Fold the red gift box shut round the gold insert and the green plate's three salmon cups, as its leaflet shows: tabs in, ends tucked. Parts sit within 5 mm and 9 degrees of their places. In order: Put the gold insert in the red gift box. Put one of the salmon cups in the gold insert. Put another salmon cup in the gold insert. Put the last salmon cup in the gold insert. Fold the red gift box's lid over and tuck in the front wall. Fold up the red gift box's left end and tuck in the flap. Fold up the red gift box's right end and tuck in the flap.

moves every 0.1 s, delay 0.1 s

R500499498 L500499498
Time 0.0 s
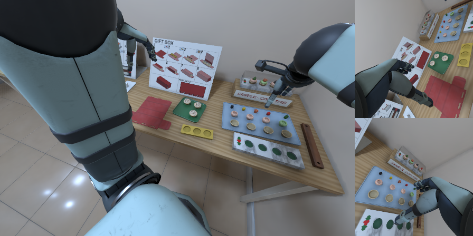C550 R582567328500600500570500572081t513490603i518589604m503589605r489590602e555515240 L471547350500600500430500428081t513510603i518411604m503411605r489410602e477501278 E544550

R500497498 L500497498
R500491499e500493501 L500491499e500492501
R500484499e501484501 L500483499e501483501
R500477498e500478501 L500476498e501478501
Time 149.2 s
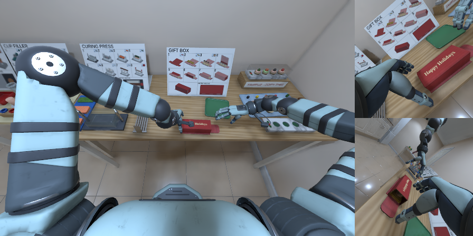C555 R562627336462593502408462506081t512492604i518586605m503587605r489587602e615559274 L505626333526597498494500400081t513511603i518411604m503410606r489410602e443533298 E500554

Rt500499500i497503499m501466489r500469495
Rt500498499i496503498m502455470r501452477
Rt500498499m502465461r502457456
Rm502484470
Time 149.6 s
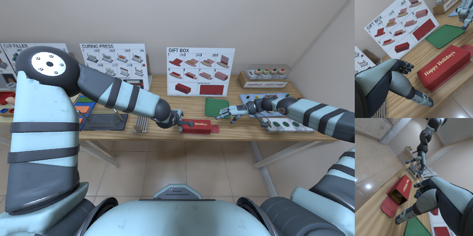C555 R562627336462593502408462506063t512490603i514586605m504545585r491546589e615559274 L505626333526597498494500400081t513511603i518411604m503410606r489410602e443533298 E500554

Ri499503499r501495480
Rm500499495r501499494
Rr501500496
Rr500501496
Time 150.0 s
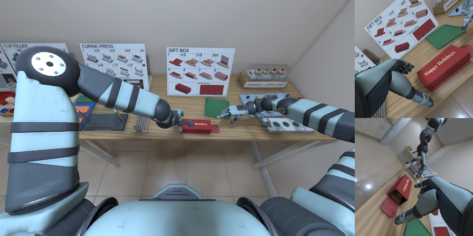C555 R562627336462593502408462506060t512490603i513588604m505536563r491533558e615559274 L505626333526597498494500400081t513511603i518411604m503410606r489410602e443533298 E500554

hold
hold
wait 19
L508505503500500499500
L517510506500500498500
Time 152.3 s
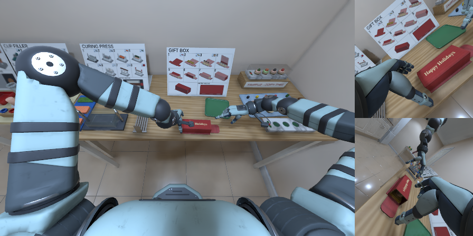C555 R562627337462593502408462506060t512490603i513589604m505536563r491534555e615559274 L507627333526596498494500400081t513511603i518411604m503410606r489410602e444534299 E500554

L521512507500500498500
L521510506500500498500
R499499498 L520510506500500498500
L519511507501499497500
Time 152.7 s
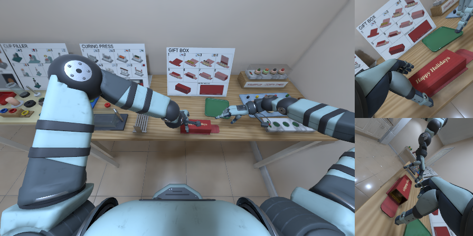C555 R562627336462593502408462506060t512490603i513589604m505536563r491534555e615559274 L516632336529596498494499400081t513511603i518411604m503410606r489410602e451539302 E500554

L516515506
L512519504
L506523503500500499500
L501523501
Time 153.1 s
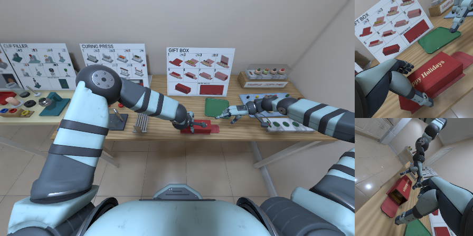C555 R562627336462593502408462506060t512490603i513589604m505536563r491534555e615559274 L521640339531595498495500400081t513511603i518411604m503410606r489410602e457547304 E500554

L499515499
hold
hold
hold
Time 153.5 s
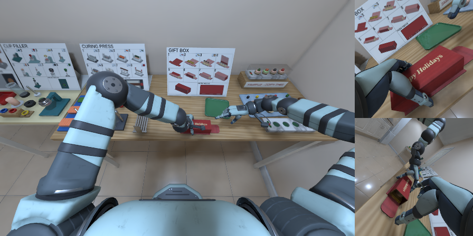C555 R562627336462593502408462506060t512490603i513589604m505536563r491534555e615559274 L521644339531595498495500400081t513511603i518411604m503410606r489410602e458550305 E500554

hold
hold
L500498500
hold
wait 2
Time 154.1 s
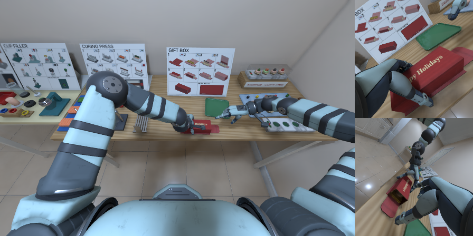C555 R562627336462593502408462506060t512490603i513589604m505536563r491534555e615559274 L522644339531595498495500400081t513511603i518411604m503410606r489410602e458549305 E500554

hold
Rt500507502i500498501 Lt499494502i500506502m500502500r500502500
R500500499t500510501i500495501 Lt499490501i500510501m500505499r500505500
R501500499t500513501i500492501 Lt500488501i500512501m500509500r500508500
R501500499t500512500i500491501 Lt500488500i500511500m500510500r500510500
R501500499t500511500i500490500 Lt500490500i500510500m500511500r500511500
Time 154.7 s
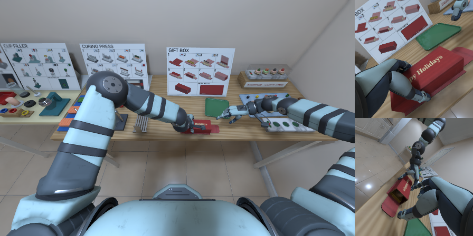C555 R562627336462593502408462506043t512503604i513580605m505536563r491534555e615559274 L522644339531595498495500400065t513499605i517423605m503419605r490418602e458549305 E500554

R501501498t500511500i500490500 Lt500501500i500499500m500511500r500511500
R501501498t500512500i500489500 Lm500511500r500511500
R501501498t501510500i500489500 Lt500482500i500509500m500502500r500501500
Rt501503500i500489500 Lt501461495i500519499m501503499r500501500
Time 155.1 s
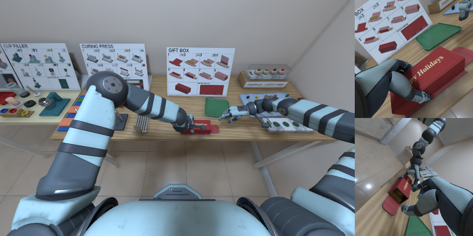C555 R563628336462593502408462506025t512515604i513569605m505536563r491534555e615559274 L522644339531595498495500400064t513502604i518423605m503427606r489428603e458549305 E500554

R501501499t500501500i500495500 L499498499t503449488i500525497m501507499r500503499
Rt500498500i500499500 L499491499t503454488m501511498
R501500499t500509498i501490498m500500499r500500499 L499484499i499527496m500513498r501506500
R501499499t500501500i500498500m500501500r500499500 L499486499r501507500
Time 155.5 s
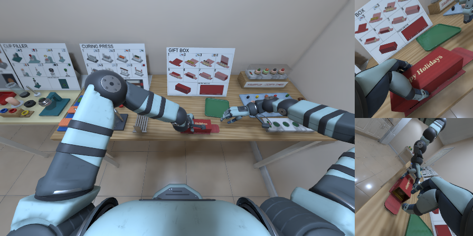C555 R564628336462593502408462506017t513518604i513560605m505536562r491534555e615560274 L522641339531595498495500400058t513495605i518424605m503424605r489424602e457547304 E500554

R501500499t500503500i500497500 L499492498
R499505499t500498501i499503501m500500501 L499497499
R497509499500499500500
R496510499
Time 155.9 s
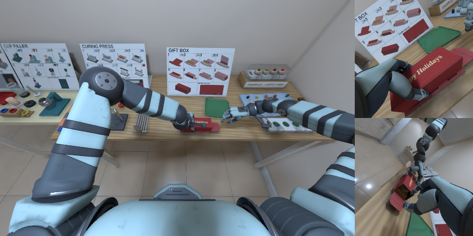C555 R564631336462593502408462506016t513520605i513559606m505537563r491533555e615561275 L522639339531595498495500400058t513495605i517424605m503424605r490424602e457546304 E500554

R495510499
R495510499
R496510499
R497506499 Lt502457489
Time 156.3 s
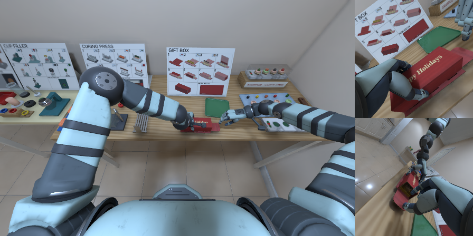C555 R562635336462593502408462505016t513519605i513559606m505536563r491533555e614563277 L522639339531595498495500400058t513495605i517424605m503424605r490424602e457546304 E500554

hold
hold
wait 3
R500498499
hold
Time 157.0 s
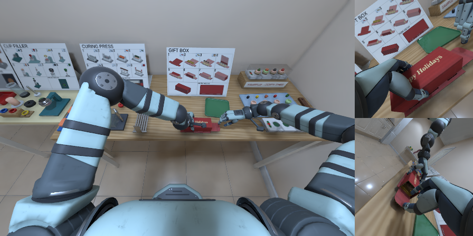C555 R562636336462593502408462505016t513519605i513559606m505536563r491533555e614563277 L522639339531595498495500400058t513495605i517424605m503424605r490424602e457546304 E500554

hold
hold
R497507499 Lt501457488
R495514500
R494517501
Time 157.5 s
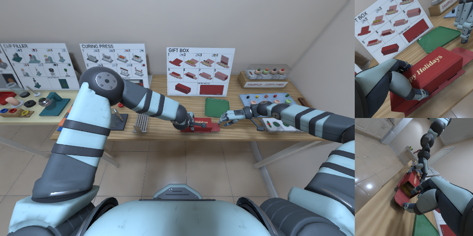C555 R562638336462593502408462505016t513519605i513559606m505536563r491533555e613565278 L522639339531595498495500400058t513495605i517424605m503424605r490424602e457546304 E500554

R494515502501499500500
R496513500
R497511498
R498506498
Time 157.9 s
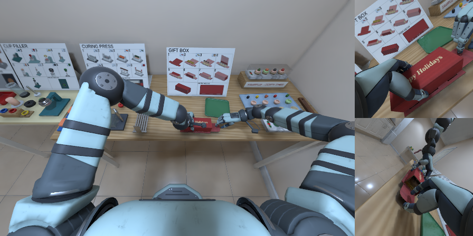C555 R560645337462592502408462504016t513519605i513559606m505536563r491533555e611568281 L522639339531595498495500400058t512495604i517425605m503424605r490424602e457546304 E500554

hold
R499499499
hold
Rt500503500i500497500
R497499499t500506500i500494500
R495500499t500506500i500494500
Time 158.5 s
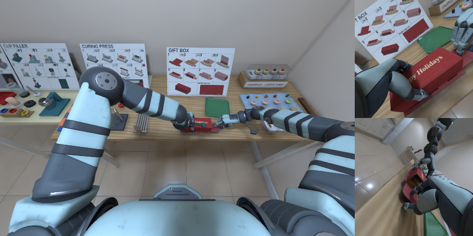C555 R560646337462592502408462504014t513521605i513558606m505536563r491533555e611569281 L522639339531595498495500400058t512495604i517425605m503424605r490424602e457546304 E500554

R493500499t499505500i500494500
R494500500t500507498i501492498m500500499
Rt502521493i504480492m500500498r500501498 L500500498
R497498499500500498500t503530487i505474487m500500497r500500497 L500502498
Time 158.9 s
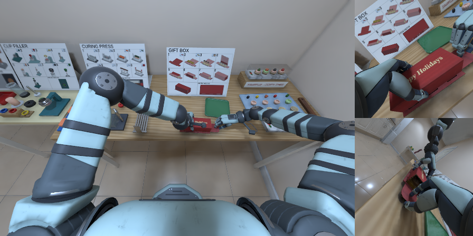C555 R558646337462593502408462504009t513523605i513551606m505536563r491533555e611569282 L521639339531595498495500400058t511495604i517425605m503424605r489424602e457546304 E500554

R496497499500500492500t502524490i502484491m500500497e497491503 L501504498
R494496499500500487500t501515494i500496498m500500497r500500498 L502504497e499508503
R494496499500500489500t501509497i499502501m500500497r500500498 L502504497t506457489
R495497499500499493500t500504499i498506503r500500498 L502505497
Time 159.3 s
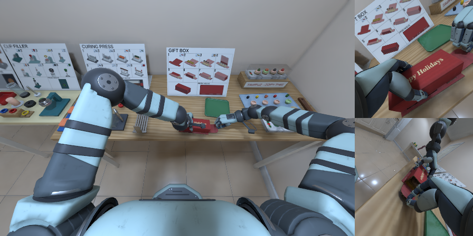C555 R558646337474597502404474505000t513531603i516538600m505537559r491534552e609564282 L521641339530595499496500400058t510495604i517425605m502424605r489423602e456548305 E500554

R494496500499499486500t500497501i498513505m500500504r500500504 L503505498
R496496499498500476500i498510504m500500505 L501505499
R496494500499500481500 L499503499
R498496499500500492500
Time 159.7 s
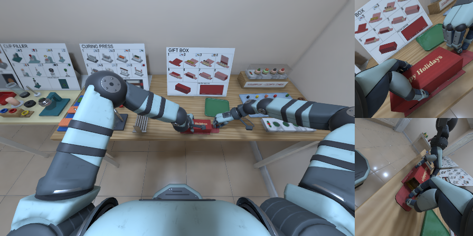C555 R556645337497600500400497504002t513529604i513550605m505536562r491534555e603554287 L522644339531595498495500400058t513495605i517425605m503424605r490424602e457550305 E500554

R501501498500500497500 L499500500
R503505498500500496500
R502508499500500494500
R500508500500500494500
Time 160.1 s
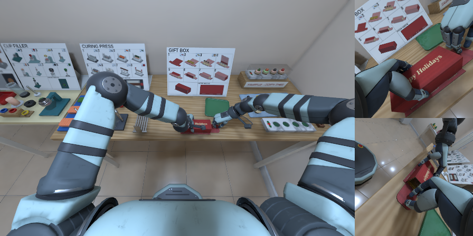C555 R558646337504600500400504505004t513527604i513551605m505537562r491534556e601553288 L522644339531595498495500400058t513495605i517425605m503424605r490424602e457550306 E500554

R500505499500500496500
R501502499500500499500i500501500
R506501499500500509500
R511499498501500518500
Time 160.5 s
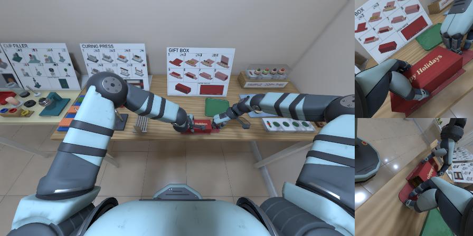C555 R558647338508600500400508504003t513527604i513550605m505537562r491534556e601553289 L522644339531595498495500400058t514495605i517425605m503424605r490424602e458550306 E500554

R513497498501501523500i500501500 Lt501457489
R511496499501500523500
R506497499501500514500i499500500
Ri500499500
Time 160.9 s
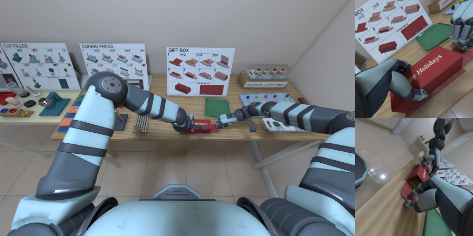C555 R562647337476597501403476505004t513527604i513552605m505537562r491534556e609564282 L522644339531595498495500400058t513496605i517425605m503424605r490425602e457550306 E500554

hold
R499499499500500500500
hold
Ri500501500
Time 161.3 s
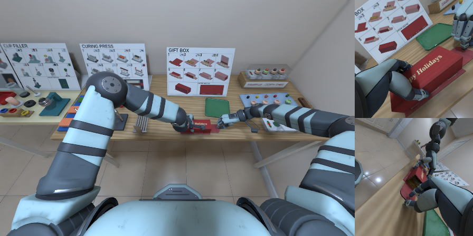C555 R562646337474597501403474504004t513527604i513551605m505537562r491534556e610564282 L522644339531595498495500400058t513496605i517425605m503424605r490425602e457550306 E500554

R499499499500500501500t500498500i500503500
R499497499500500505500t500494500i500506500 L499496499
R500495499501500509500t500491500i500509500 L499493498
R501495498501500511500i499507500 L499492498
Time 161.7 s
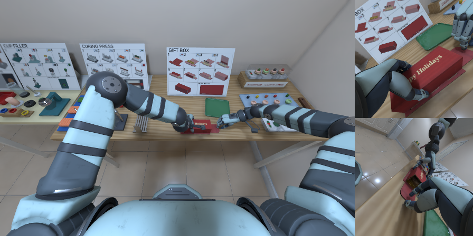C555 R562646337469595501405469504009t513524604i513555605m505537562r491534556e611566281 L522643339531595498495500400058t513496605i517425605m503424605r490424602e457549305 E500554

R501496498501500512500 L499492498
R500498498500500511500 L499492499
R500499499500500509500i500501500 L499492499
R499500499500500506500 L499491499
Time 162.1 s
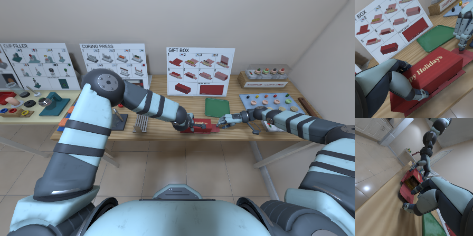C555 R562645337455589502411455504017t513518604i513560605m505537562r491534556e613573279 L522640339531595498495500400058t513496605i517425605m503424605r490424602e456547305 E500554

R498501498 L499492499t501457489m501513499
R498500498 L499494499
hold
hold
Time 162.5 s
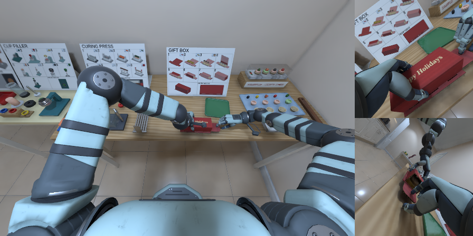C555 R562645337451587502413451504018t513518604i513561605m505537562r491534556e613574279 L522638339531595498495500400058t512495604i517425605m503424605r490424602e456545304 E500554

hold
R494499498
R489499497
R488498497
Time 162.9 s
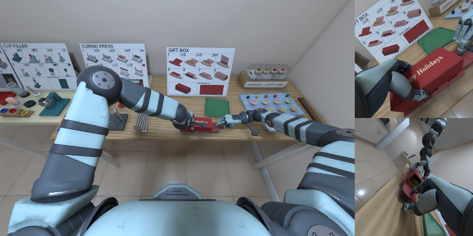C555 R560645337451587502413451504018t513518604i513561605m505537562r491534556e613574279 L522638339531595498495500400058t512495604i517425605m503424605r490424602e456545304 E500554

R489498498 L499499499
R493499499
hold
R499499499
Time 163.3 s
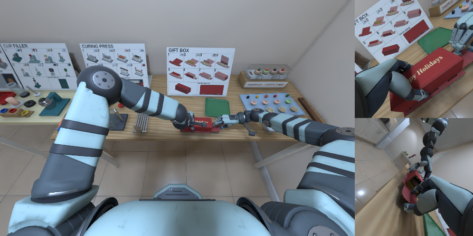C555 R557645337451587502413451504018t513518604i513561605m505537562r491534556e612574280 L522638339531595498495500400058t512495604i517425605m503424605r490424602e456545304 E500554

hold
R499499499501500499500t500501500i500499500
R499499499500500497500t500504500i500495500
R499499499500500494500
R499499499500500492500t500504500i500495500
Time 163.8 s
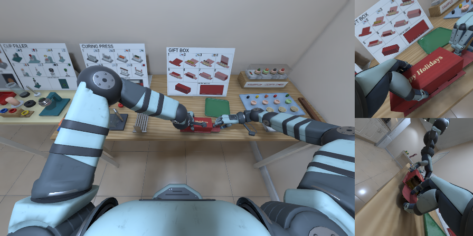C555 R557645337455589502411455504014t513520604i513558605m505537562r491534556e612572280 L522638339531595498495500400058t512495604i517425605m503424605r490424602e456545304 E500554

R499500499500500491500t500499500i500494500 L499499499
R500500499 L499500499
R499499499500500496500t500507499i501491498 L499502499
R498498499499500492500t502524493i504478491m500500498r500500498 L499503499
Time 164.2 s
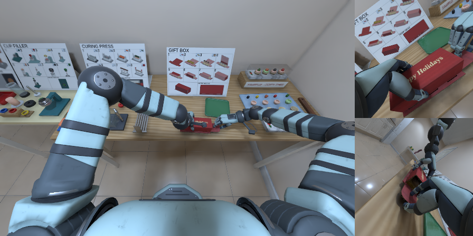C555 R558645337463593502407463504013t513520604i513554606m505537562r491534556e611568281 L522639339531595498495500400058t512495604i517425605m503424605r490424602e456546304 E500554

R496497499499500486500t504537484i507468482m500500497 L499504499t504457489m501513498r500507500
R495497499500500489500t504537481i506470481r500500497e495487504 L499505499
R495498499500500493500t504532482i505475483m500500497 L500505499
R496498499499500486500t504529484i505477485r500500498 L501504499
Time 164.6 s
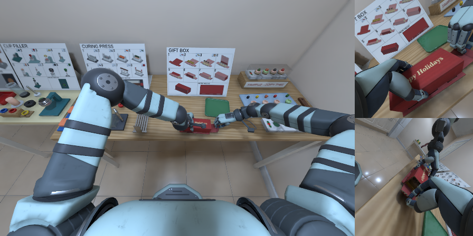C555 R557645337476597501403476505000t514532602i515542601m505537559r491534553e610563282 L521641339531595498495500400058t511495604i517425605m503424605r490424602e457547305 E500554

R495497499499500476500t504527486i505478486m500500497r500500498 L501504499
R495496499500500481500t503523489i504482490r500500498 L500504499
R497498499500500491500t502517493i503487494m500500497r500500498 L499504499
R500502498500500496500t501510496i501494497r500501498 L500503498
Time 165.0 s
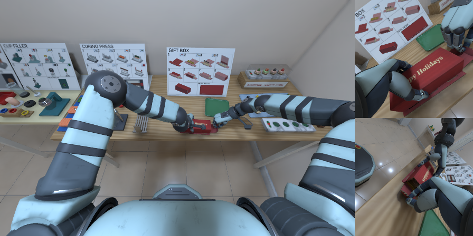C555 R557644337499600500400499505000t514532603i515542602m505537556r491534551e604554286 L522643339531595498495500400058t511495604i518425605m503424605r490424602e458549305 E500554

R501505499500500496500t500506498i500497499m500500498r500501498 L500502499
R501508499500500495500t500503499i500501500m500500498r500501498 L500501499
R500509499500500494500t500501500i500503501m500501498r500501498 Lt505457489m500513498
R500505499500499495500t500501500i499504502m500501499
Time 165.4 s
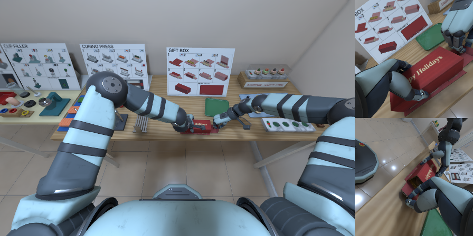C555 R557647337505600500400505505000t513528604i514543602m506537554r491535548e602553288 L522644339531595498495500400058t511495604i517425605m503424605r489424602e457550306 E500554

R500501499500500499500m500500501r500501500
R504499499500500509500t500505499i499502501r500500501
R509498499500500519500t501507499i500501501
R512497499501500523500t501505499i500501501m500500501
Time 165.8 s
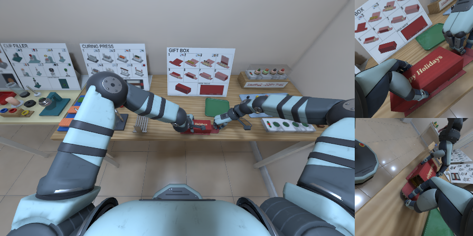C555 R559647337495600500400495505001t513528604i514545604m506537554r491536548e605557286 L522644339531595498494500400058t512496604i517425605m503424605r489424602e458550306 E500554

R511496498502500522500t500502500i500501501m500500502r500499502
R506497498501500514500t499500500m500500503
R501498499t499500500i499502500m500500503r500499503
Rt499498501i499505501m500500504r500499505
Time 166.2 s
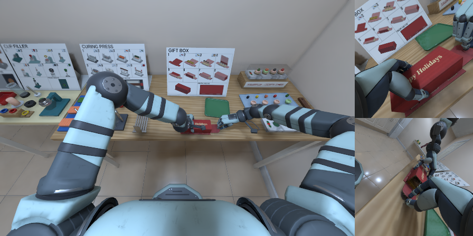C555 R561646337474597501404474504000t513530604i514547605m506537557r491534550e610564282 L522644339531595498495500400058t514496605i517425605m503424605r489425602e457550306 E500554

Rm500501503
Rt500498500m500500502r500500504
R500499499m500500502r500500502
hold
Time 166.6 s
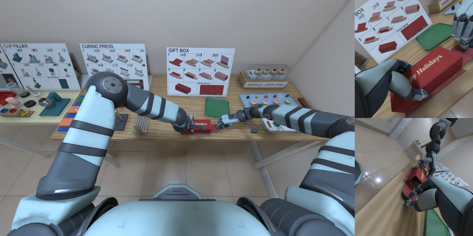C555 R561646337474597501404474504004t512528605i513551606m506537560r491534555e610564282 L522644339531595498495500400058t514496605i517425605m503424605r489425602e457550305 E500554

R498499501
R496499501m500500501
R495500500
R495499499m500499501
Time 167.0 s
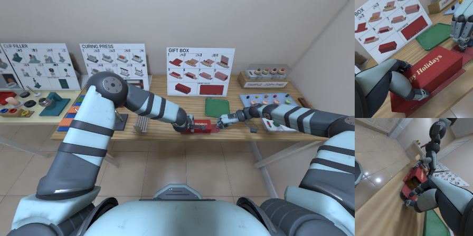C555 R561647337474597501403474504004t512527604i513551606m506537562r491534556e610564282 L522644339531595498495500400058t514496605i517425605m503425605r489425602e457550305 E500554

R495499499
R495498499
R495497499
R494496500t501503500
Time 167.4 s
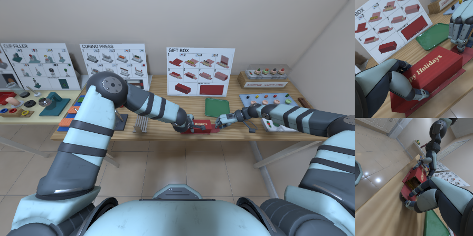C555 R559646337474597501403474505007t512524605i513551606m506536562r491534556e609564283 L522644339531595498495500400058t514496605i517425605m503425605r489425602e457550305 E500554

R493496500
R493496499t501506499
R493497499t501508499 Lt501457489i500527497
Rt501510498
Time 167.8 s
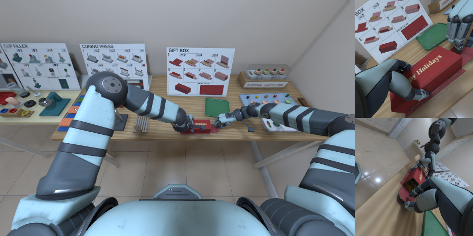C555 R557645338474597501403474505010t513521606i513551606m506536562r491534556e609563283 L521644339531595498495500400058t513496605i517425605m503424605r489425602e457550306 E500554

Rt501511498
Rt500513497
Rt500513497
Rt500514497
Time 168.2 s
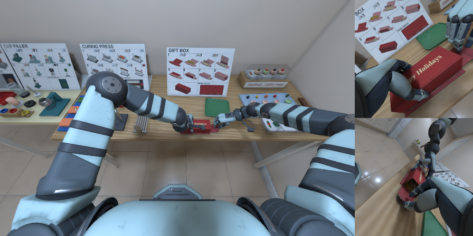C555 R557645338475597501403475505009t513523606i513551606m506536562r491534556e609563283 L521644339531595498495500400058t512495604i517425605m503424605r489425602e457550306 E500554

Rt501513497
Rt501512497
Rt501512496
R496500498
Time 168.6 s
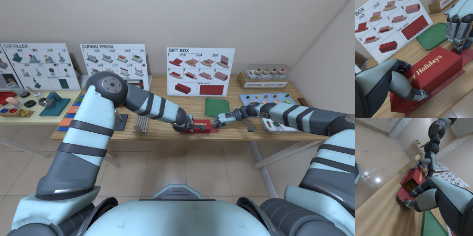C555 R557645338475597501403475505005t512527605i513551606m506536562r491534556e609563283 L521644339531595498495500400058t512495604i517425605m503424605r489424602e457550306 E500554

R495500499
R495500499
R494500499500500502500
R494500499500500503500t501512496
